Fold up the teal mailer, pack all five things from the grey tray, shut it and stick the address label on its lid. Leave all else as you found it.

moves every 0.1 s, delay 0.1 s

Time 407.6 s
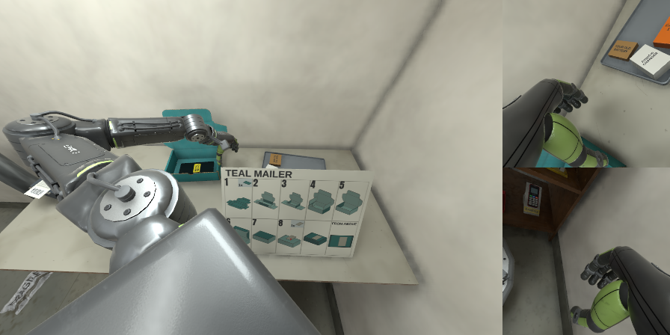C549 R572709185500600500561500579042t515518624i521575625m504575625r487576622l473578609e588595146 L478625376499600503438501422080t515501625i521406625m504405625r487405622l472404607e401555318 E549549

L528501508500518500500
L528501509500518500500
L529501509501518500500
L530501509501518500500
L529500509501518501500
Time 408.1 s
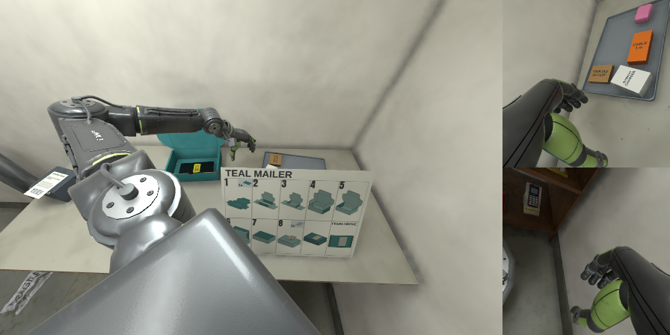C549 R572709185500600500561500579042t515518624i521575625m504575625r487576622l473578609e588595145 L493626381499600504415501447080t515501625i521406625m504405625r487405622l472404607e411554331 E549549

L529500509501518501500
L529500508501518500500
L529500508501518500500
L528501509501518500500
L528505510501517501500e536500519
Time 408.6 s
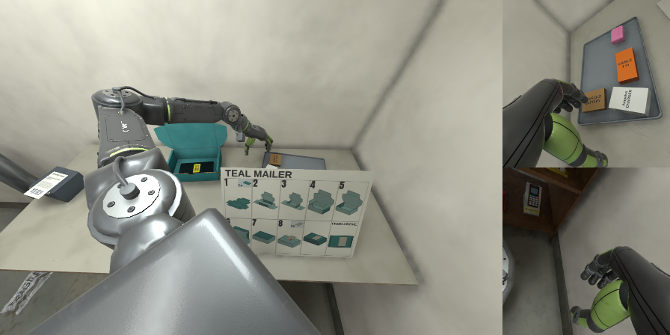C549 R572709185500600500561500579042t515518624i521575625m504575625r487576622l473578609e588595145 L509627386499600505402500479080t515501625i521406625m504405625r487405622l472404607e425554342 E549549

L529510511501517501500
L531516512501517500500
L531522512500516500500
L525519510501513500500
L517513508501509500500
